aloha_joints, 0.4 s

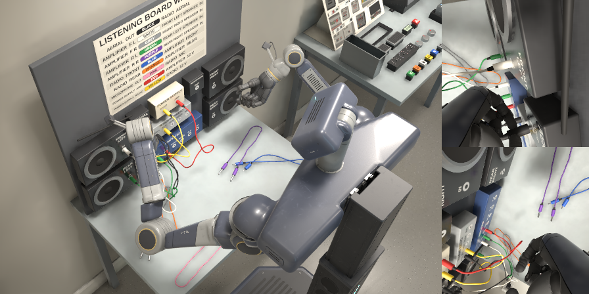R joints 57 58 -48 99 93 -94 135, 493 -164 355, 27 96 -7, 7 -9 -99, 12, tips 17 27 107, 17 66 108, 6 43 74, -10 40 66, -21 39 60. L joints 30 66 -45 82 61 -93 146, 620 116 321, 49 -79 -37, 1 -42 91, 0, tips 17 -36 105, 18 -59 108, 6 -44 63, -10 -42 56, -22 -41 51. Torso joints 570. Base. Camera -272 718 1571, 42 -45 -79, -71 -70 2
[0.523, 1.149, -0.792, 1.428, 1.056, -1.622, 2.556, 0.00, 0.017, -0.036, 0.105, 0.018, -0.059, 0.108, 0.006, -0.044, 0.063, -0.010, -0.042, 0.056, -0.022, -0.041, 0.051, 0.998, 1.015, -0.842, 1.724, 1.625, -1.637, 2.348, 0.13, 0.017, 0.027, 0.107, 0.017, 0.066, 0.108, 0.006, 0.043, 0.074, -0.010, 0.040, 0.066, -0.021, 0.039, 0.060, 0.570, 0.000, 0.000, 0.000]

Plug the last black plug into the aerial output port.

[0.508, 1.164, -0.788, 1.392, 1.054, -1.608, 2.542, 0.00, 0.020, -0.051, 0.097, 0.022, -0.042, 0.097, 0.006, -0.044, 0.063, -0.010, -0.043, 0.056, -0.021, -0.041, 0.052, 0.996, 1.015, -0.843, 1.720, 1.624, -1.636, 2.346, 0.12, 0.018, 0.028, 0.107, 0.017, 0.066, 0.108, 0.006, 0.043, 0.074, -0.010, 0.040, 0.065, -0.022, 0.040, 0.059, 0.570, 0.000, 0.000, 0.000]
